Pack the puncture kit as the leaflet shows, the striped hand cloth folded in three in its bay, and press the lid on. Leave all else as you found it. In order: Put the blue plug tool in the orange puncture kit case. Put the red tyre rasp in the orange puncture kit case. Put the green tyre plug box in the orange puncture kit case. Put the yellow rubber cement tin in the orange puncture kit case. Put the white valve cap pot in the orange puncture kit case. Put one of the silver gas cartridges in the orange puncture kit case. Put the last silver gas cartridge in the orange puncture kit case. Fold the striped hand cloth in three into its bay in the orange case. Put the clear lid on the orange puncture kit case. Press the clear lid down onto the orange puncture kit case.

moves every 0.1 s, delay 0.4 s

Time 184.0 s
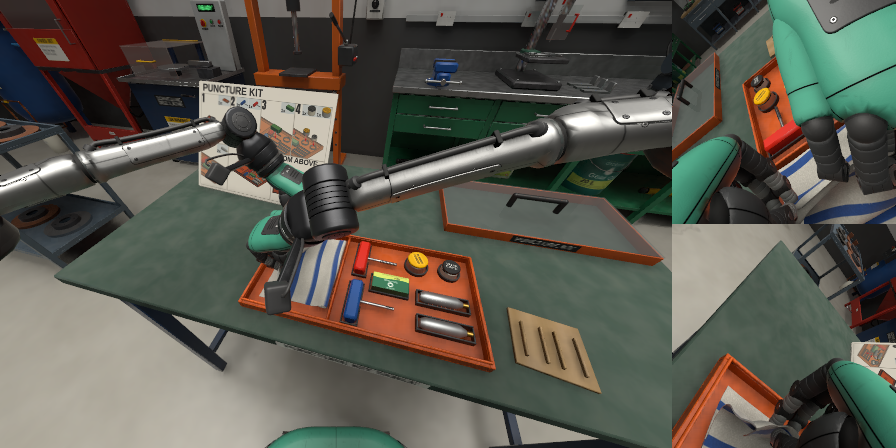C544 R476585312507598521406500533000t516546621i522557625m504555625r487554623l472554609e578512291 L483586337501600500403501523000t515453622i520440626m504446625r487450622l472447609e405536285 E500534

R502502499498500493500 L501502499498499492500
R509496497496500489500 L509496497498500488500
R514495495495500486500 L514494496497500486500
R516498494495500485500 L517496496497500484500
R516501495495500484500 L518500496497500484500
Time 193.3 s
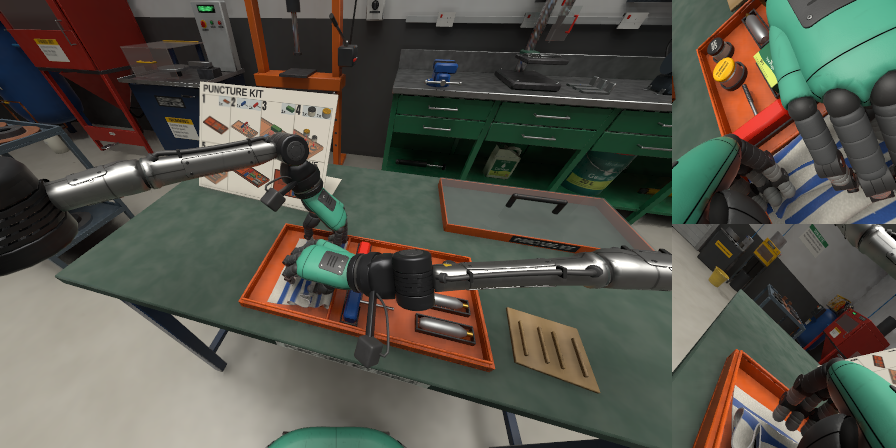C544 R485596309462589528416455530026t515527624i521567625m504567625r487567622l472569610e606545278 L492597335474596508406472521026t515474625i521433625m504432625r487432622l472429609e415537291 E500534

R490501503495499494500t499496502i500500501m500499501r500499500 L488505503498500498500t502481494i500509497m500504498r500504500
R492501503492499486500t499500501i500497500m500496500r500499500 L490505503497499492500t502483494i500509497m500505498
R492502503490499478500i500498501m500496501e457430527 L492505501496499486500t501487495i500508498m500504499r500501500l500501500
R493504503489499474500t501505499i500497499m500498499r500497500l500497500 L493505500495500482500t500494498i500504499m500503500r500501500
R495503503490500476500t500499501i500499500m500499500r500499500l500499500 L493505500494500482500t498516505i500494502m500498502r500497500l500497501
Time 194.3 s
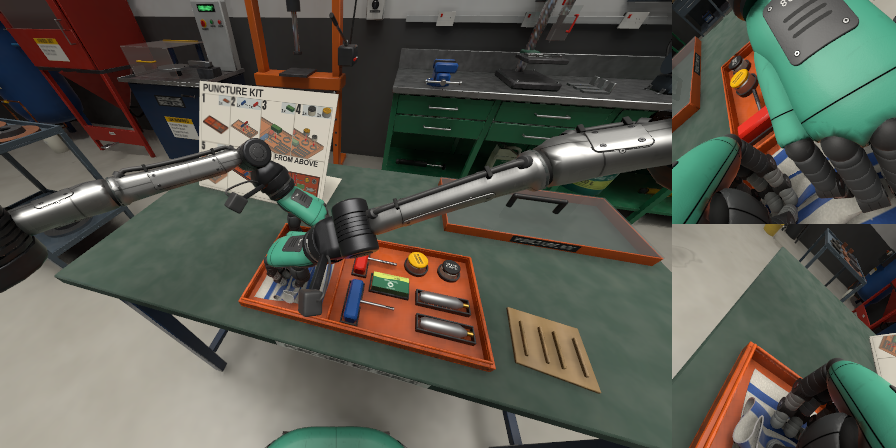C544 R479598311498600507406495533010t515536624i521561625m504561625r487560622l473562610e580515291 L486598336499600502403498523005t516460621i521440624m504438624r487437622l472436609e406542286 E500534

R496501501t500491501i501508501m500508501r500506500l500506500 L496503501t499512501i500491501m500491501r500495500l500492500
Rt500491501i501507501m500508501 L496503500t499511501i500492500m500492501l500494500
R498501500t500491501i501508501 Lt500504500m500493501
Rt500493501i500502500m500501500 Lt500499500l500499500
Ri500499500m500498500 L500502500t500497500l500502500
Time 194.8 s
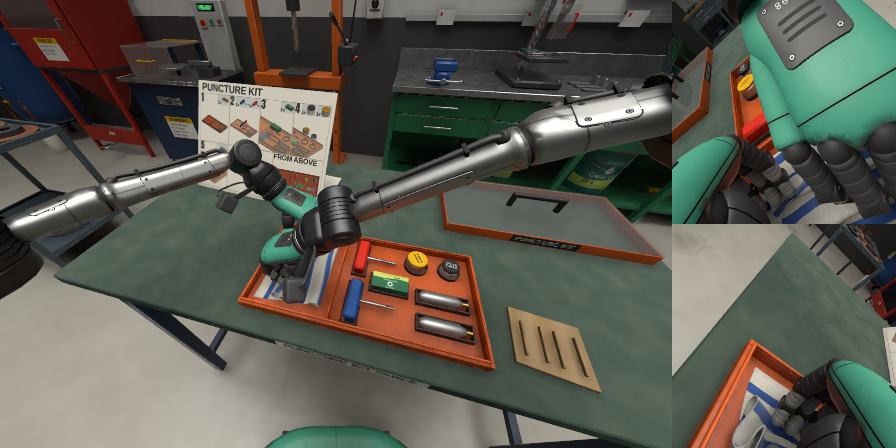C544 R477598311503600504406501533016t515531624i521563625m504563624r487565622l473567610e572509291 L484598337503600501403503523026t515473624i521432625m504432625r487432622l473426609e404545284 E500534

Lm500498501
Ri500498500 Li500500501l500503500
Rt501498500 Lt500499500i500501500m500499501l500503500
R500501500500500502500i499500500m500501500l500501500 L500502500500500502500t500498500i500499500m500498501r500501500l500502500
R502500500503500509500 L502501500501500509500t500501500i500501500m500500501r500499500l500502500e506489505
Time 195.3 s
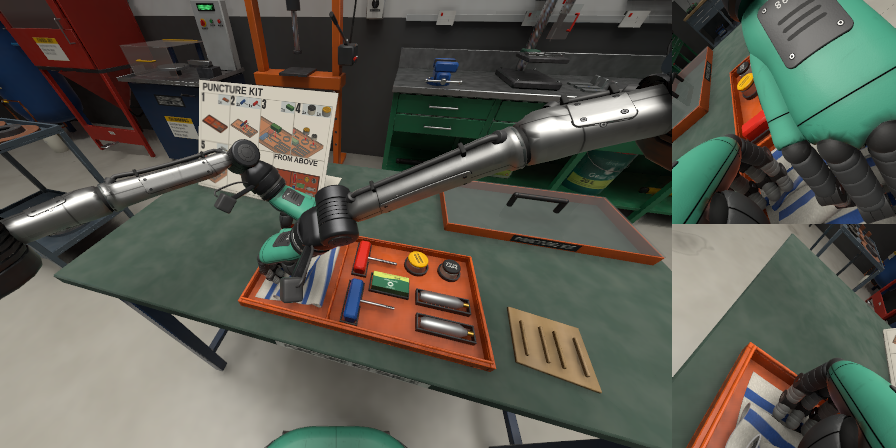C544 R477598311503600504406501533030t514524624i521569625m504569625r487569622l473570610e572509291 L484598337503600500403503523037t515479625i521426625m504427625r487428622l473423609e404545284 E500534

R504498498506500517500t501501500i500499500m500499500r500499500l500499500 L503499499503500516500t500499500i500502500m500502500r500501500l500502500
R506498497506500520500t501505500i500497500r500495500l500495500 L505499498504500519500t500497500i500502500m500501500r500503500l500505500
R507499498506500520500t501514497i500493498m500496499r500494500l500494500 L506500498504500518500t501488498i500505499m500503499r500504500
R506500499505500516500t501503500i500496500m500496500r500497500l500497500 L506502499503500515500t502480495i500509498m500505499r500503500l500503500
R505501499504500511500t500502500i500496500m500496500r500497500l500497500 L505504499502500511500t502478493i500511497m500506498r500503500l500502500
R503502499501500503500t500499502m500496501 L503504499499499502500t502481493i500511498m500506499r500503500l499501500
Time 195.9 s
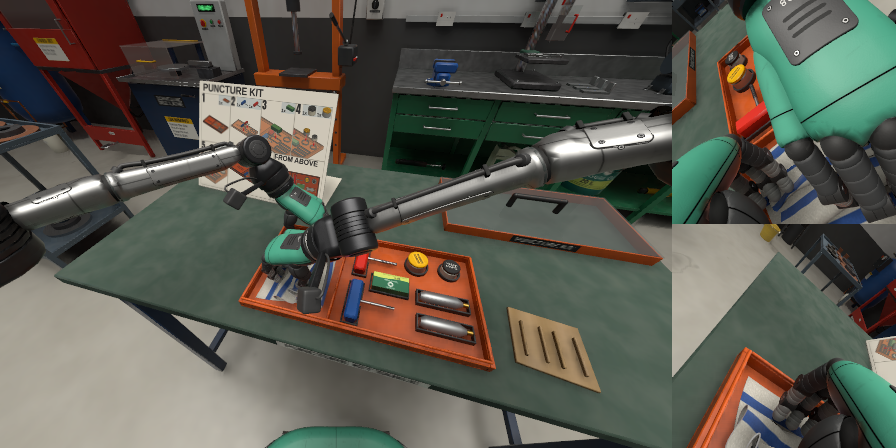C544 R477597311488599510407485532030t514523624i521568625m504568625r487568622l473570610e579513291 L484597337489599504403488523035t515477625i521427626m504428625r487429622l473427609e407541286 E500534

R501503499497500494500t500501501i500497500m500496500r500497500l500497500 L501505499497499494500t501489496i500508498m500505499r500503500l499500501
R498503500494500485500t500501501 L498505500496500486500t500494498i500506499m500505500r500504500l499500501
R496505501493500480500r500496500l500496500 L496506501495501481500t500493497i499507498m500505499r500504500l499501501e484517489
R496506502493500478500t501508498i500494499m500497499r500494500l500494500 L494507501494500478500t501491496i499508498m500504499r500504500e484519488
R497506503493501479500t501494501i500503500m500503500r500504500l500504500e452462502 L494508501494500479500m500503500l499501500
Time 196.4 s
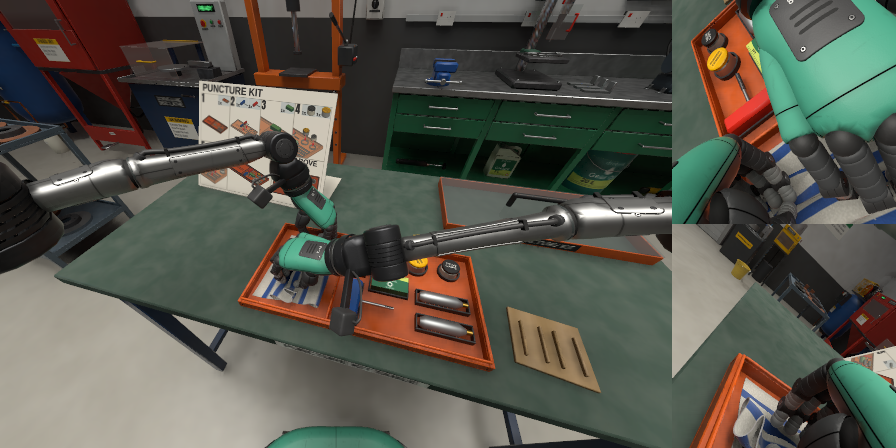C544 R479597311471594515411468531014t515533623i521561625m504562626r487562622l473564610e594532287 L486597336474596507406473521000t517451617i521440623m504436623r487434622l473435608e412536290 E500534

R499505502495501487500t501492501 L497507501495500487500t501498500i500505499m500501501r500501500
R503504500498500496500t500490503i500506501r500506500 L501506500497500497500t499511505i500500501m500497502r500497500l500499500
R507504499500499502500t501485502i500511501m500507500r500506500l500506499 L504505500499499503500t499524507i501492502m500490502r500492500l499495500
R508504498501500503500t500488502m500505501r500502500l500502500 L505505499499499504500t499518505i501495501m500495502r500497500l500497501
R507504497501500503500t500485500i500515500m500510500r500507500l500507500 L506505498499500504500t499516503i501489502m500490502r500494500l499491501
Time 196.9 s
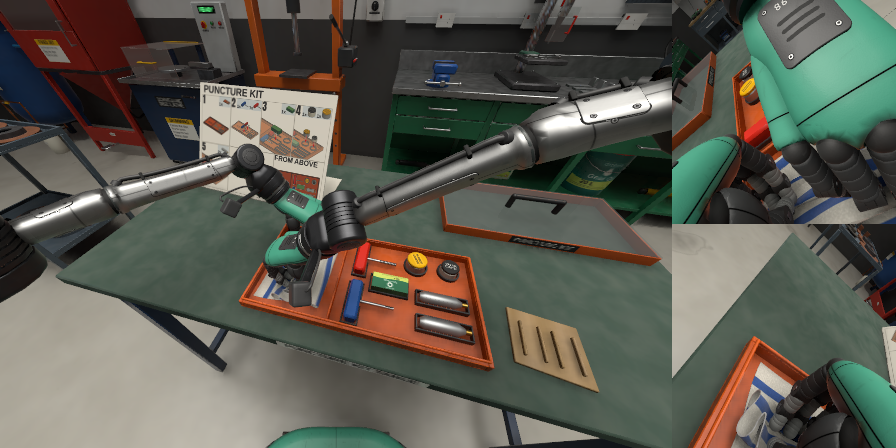C544 R479599311505600504406504533007t515537623i521558624m504560625r487560622l472562610e572507291 L487599337509600500403509523000t516449617i520441623m504442623r487439622l472436609e405545285 E500534

R507504498t500490500i501510501m500506500r500502500l500502500 L505506498t499509501i500494501m500495501r501500500l500495501
R507504498500500502500t501485500i501513501m500510500r500507500l500507500 L505506498499501503500t500514501i500488501m500489501r500495500l500491500
R507504499t501486500i501510501m500508500 L505506498499500503500t500510501i500493500m499494501r500499500
R506504499t501482500i500514500m500511500r500509500l500509500 L505507498t500515501i500489500m499489501r500494500l501489500
R506504499t501485500m500507500r500505500l500505500 L504507498r500497500l501491500
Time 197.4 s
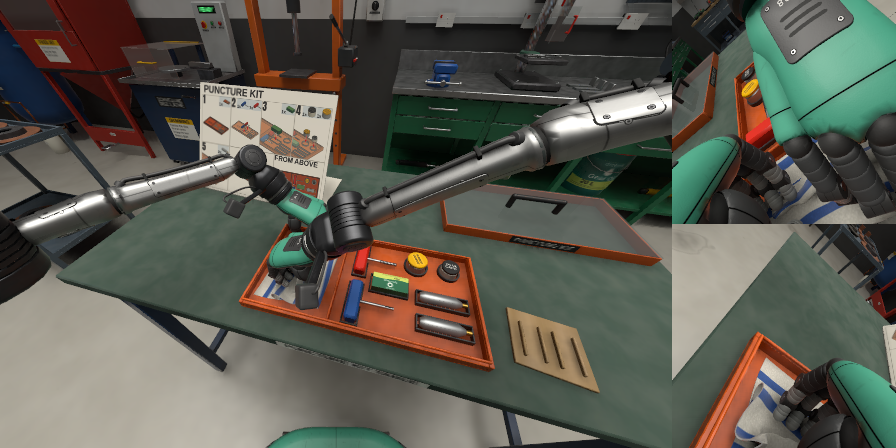C544 R481599310503600505406501533030t515525624i521570624m504570625r487568622l472571610e574507290 L488599336506600500403506522018t515468624i521435625m504435625r487433622l472433609e405545285 E500534

R504504500t501484499i500513499m500505500r500508500l500507500 L503507499t500517500i500494500m500488500r500492500l501487499
R503504500m500501500l500505500 L501506500499501501500t501519499i500495500r500491500l501486498
Rt500493500i500505500r500503500l500503500 Lt501519499i500497500m501494500l500493499
Rt500513501i500492501m500497500r500497500l500497500 L499506500t502516500l500502501
Rt501526498i500484500m500494499 Lt501509501i500501500r500499500
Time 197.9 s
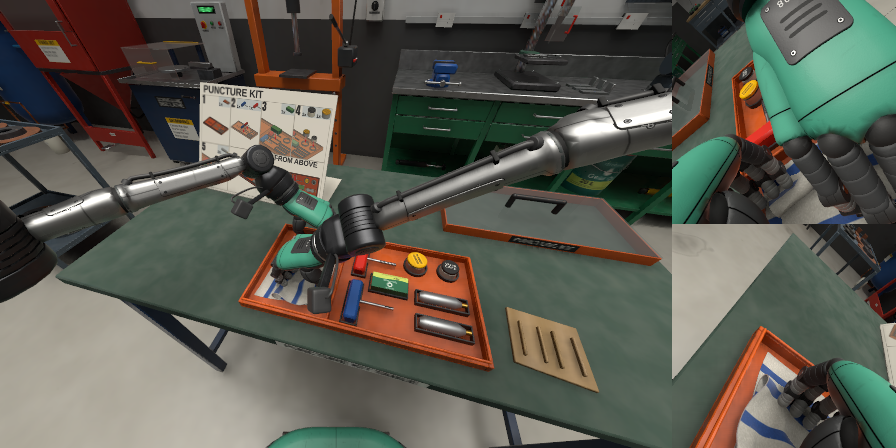C544 R484599310501600505406500533059t515510624i521585625m504583625r487577622l472580610e578507289 L491599335504600501403504522042t514480624i521422625m503423625r488427622l473421609e407545286 E500534

Rt502534495i499480499m500492499 Lt501490501i500506500m500502500r500505500l500510501
Ri499483498m500492499r500497500l500497500 Lt502476498i499511499m500506499
Rt501510498i500489499m500492500r500492500l500492500 Lt503468495i499515498m500508499
Rt499498501m500493500r500490500l500490500 Lt502477496m500508499r500505500l500507500
Rt499493503i501498501m500496501r500491500l500491500 Lt500493499i500507499m500508500r500509500l500511500
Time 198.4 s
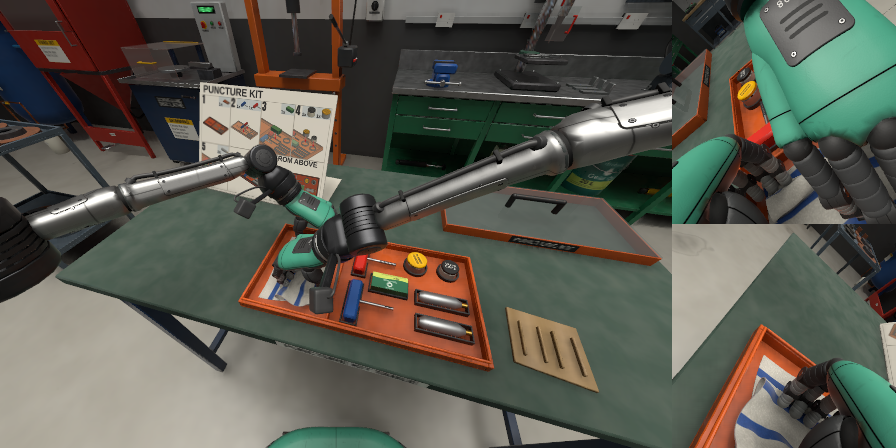C544 R485599310502600505406500533042t515522623i521579625m504579624r487579622l472581610e578507289 L492599335503600501403503523057t514491624i521421625m504417625r488419622l473415609e407545287 E500534

Rm500497501r500494500l500494500 Li500504500m500507500r500510500l500514500
Ri500499501r500495500l500496500 Lt499503501r500508500
R500504500t499497501l500497500 L497506501t499504501m500503500r500506500l500511500
Rt499497501m500499500r500497499l500497500 L497506501498499502500t499504502i501500501m500502501r500504500l500509500
Rt499496501 Lt499505502i501499501
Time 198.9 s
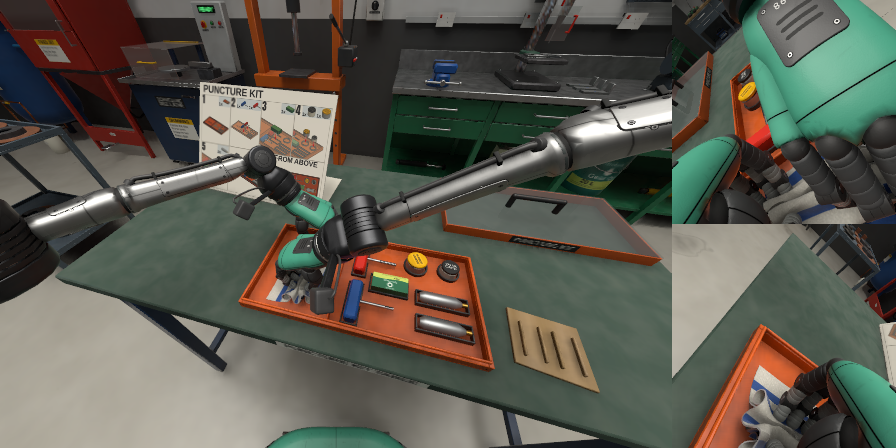C544 R485599310501600505406499533018t516534622i521567624m504569624r487568622l472569610e579507289 L492599335505600501403504523016t517463621i520436624m504429624r488430622l473422609e407545286 E500534

Rr500498500 Lr500502500l500507500
Rt500496501i500501500l500499500 Lm500501500r500503500l500508500
hold
Lt500502500l500504500
Rt500496501r500501500l500502500 L496507501498499501500i500499500r500498500
R500503501t500493502i501503501m500503501r500506500l500506500 Lt500504501i500496501m500498501r500493500l500498500
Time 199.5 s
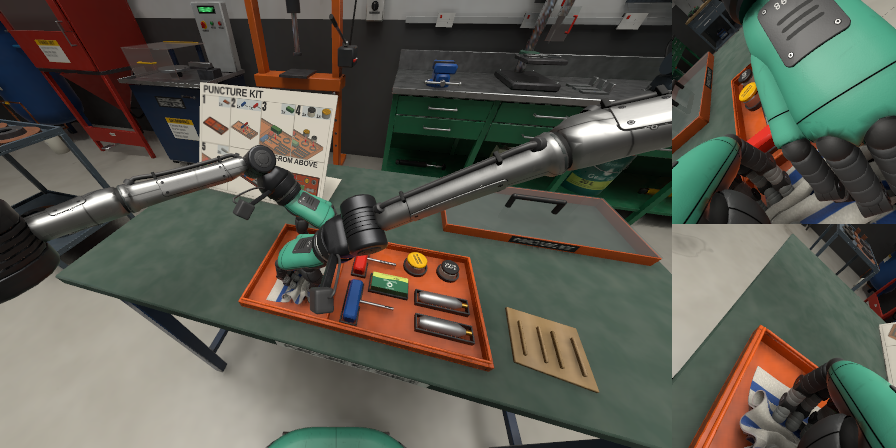C544 R484599310501600505406499533020t515531623i521566625m504567625r487563621l472565610e579507289 L492599335505600501403504523019t515470623i521437625m504433625r488438622l472431609e407545286 E500534

Rt500489502i501507501m500507501r501510500l501510500 Lt500509501i500490501m500492501r500490500l500493500
Rt500492501i500505501m500504500r501507500l500507500 L497506501t500504501i500495500m500497500l500496500
R501504500t500487501i500510501m500507500r500509500l500509499 L498506500t500510501i500492500m500493500r500490500l501492500
Rt500492501i500504501m500501500r500502500l500502499 L499506500498500502500t500506501i500499500m500499500r500497500l501493499
Rt500486500i500510500m500506500r500506499l500506500 Lt500513500i500494500m500494500r500493500l501490499
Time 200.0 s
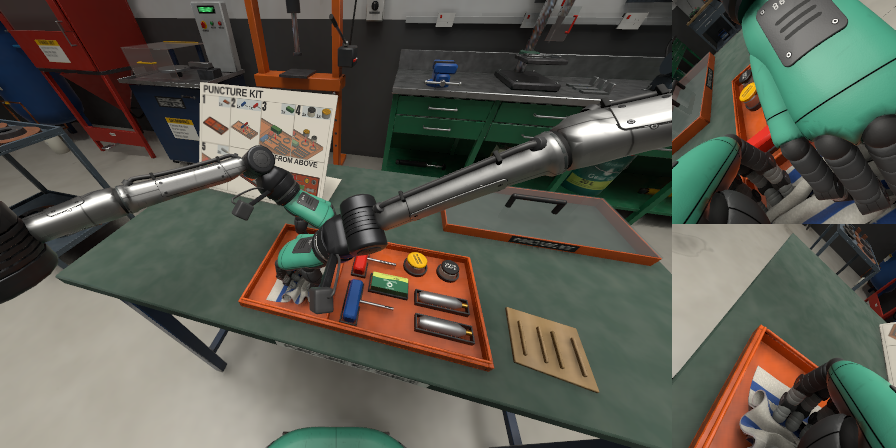C544 R484599310501600505406500533022t515530623i521566625m504567625r487564622l472566610e578507289 L492599335505600502403505523022t515472624i521436625m504434625r488438622l472433610e407545286 E500534

Rt501491500i500506500m500501500r500501499l500501500 Lt501509501i500499500m500499500r500499500
R499505501t501486500i500512500m500506500r500506500l500506500 L497506500t501515500i500493500m500493500r500494500l501492499
R498504501t502483499i500516499m500509500r500510500l500509500 L496506501499500501500t501511500i500497500m499497500r500498500l500496500
Rt502484499i500516499m500509500r500509500l500509500 L495506501t502517500i500491500m499490500r500493500l500497500
Rt501488499i500512499 L495506502t502522499i500486499m499485499r500489500l499492500
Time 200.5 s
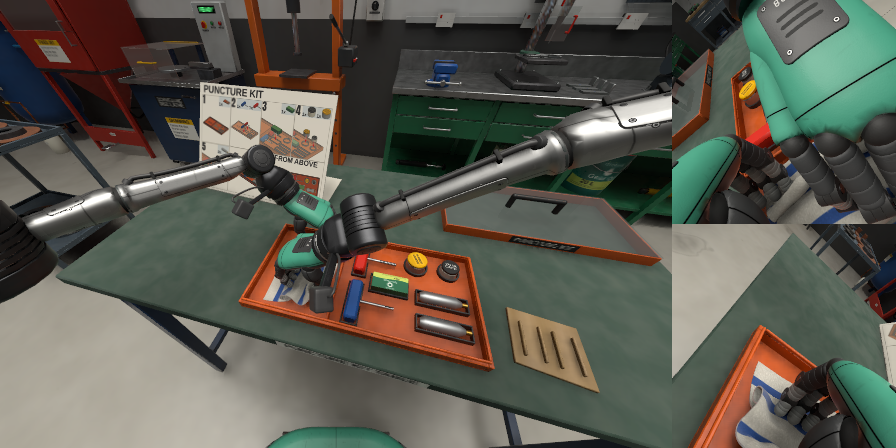C544 R485599310501600505406500533040t514520624i521574626m504574625r488575622l472577609e578507289 L491599335504600501403504522035t514477624i521427625m504427626r488426622l473423609e407545286 E500534

Rm500504500 Lt502524498i499483499m500482499r500489500l499492500
Rt500506501i500494501m500499500r500496500l500496500 L497505501t501521498i500492500m500486499l500495500
R499501500t501522500i500483501m500495500r500494500l500494500 L498504500t501516498i500496500l500499500
R499499499t502537496i500476500m500491499 L499501500t499504500i500502500m500498500r500501500l500502501
R499497499t503537493i500478498m500489498r500496500l500497500 L499498500t499480503i500510501m501508501r500505500l500505501
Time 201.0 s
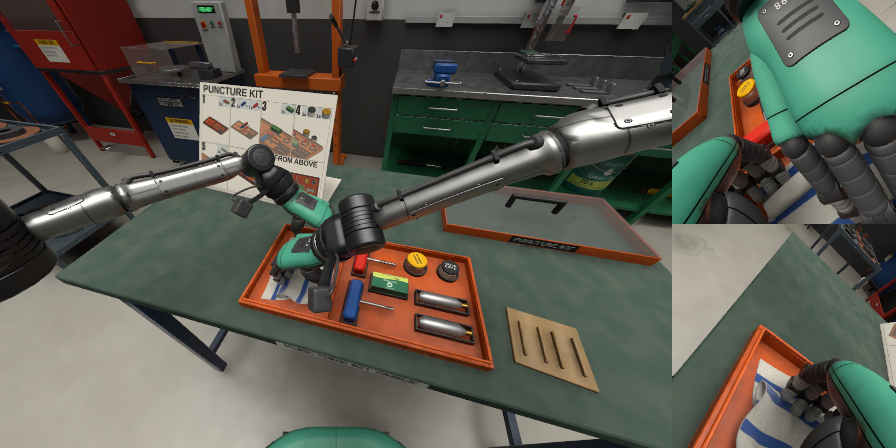C544 R484599310502600505406500533071t515502623i521593624m504583625r488586621l472588609e578507289 L490599335503600501403502522058t515490624i521417625m504416625r488417622l473414609e407545286 E500534

R499494500t502523494i500484497m500488498r500492500l500493500 L499494500t500460500i500518500m501514500
R499489500t500504500i500492499m500489500r500487500l500487500e501492496 L500490500t502448493i499524498m500517499
R500485500t499493503i500498500r500487500l500487500e502488494 L500486499t502463491i499518497m500513499r500504500l500503500
R500480499t499490504i500500501m500495501r500489500l500489500e503488493 L500480499t501481494i500515497m500516499r500508500l500509500
R500474500t499492503r500493500l500493500e505486491 L500475500t499501501i500507499m500512500r500513500l500513500
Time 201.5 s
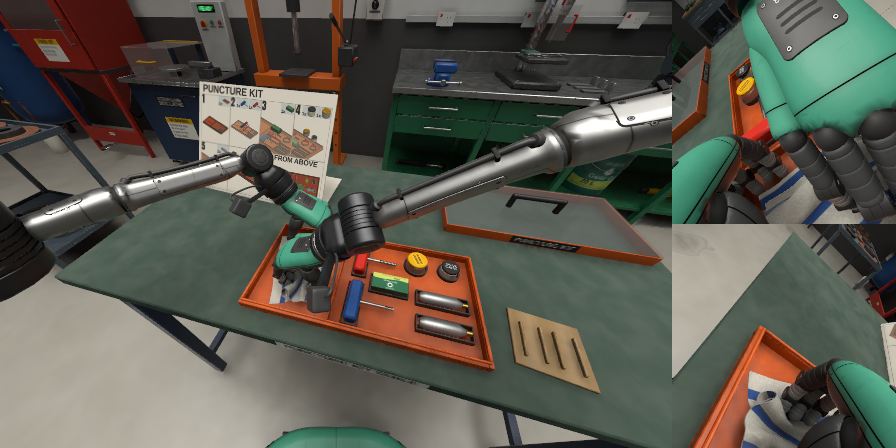C544 R484598309502600505406500533024t516534621i521571625m504575624r488580621l472582609e578507289 L489599335502600500403502522081t516504624i521411625m504406624r488412622l472410609e407545285 E500534

R501471500t499485503i500509502m500510502r500509500l500509500 L500472500t498510505i501502501r500516500l500516500
R501471501t499482502i500515501m500516501r500515500l499516500 L501472500t498527507i501485503m500494502r500501500l500499500
R500481500t500480501i500519501m500520501r500521500l498521500 L501482500t498529505i501479503m500486502r500490500l500489500
Rt500486500l501511500 L501494500t499528502i500478501m500482501r500487500l500482499
R500500500i500507500m500507500r500508500 Lt500519500i500484500m500485500r500486500l500486499
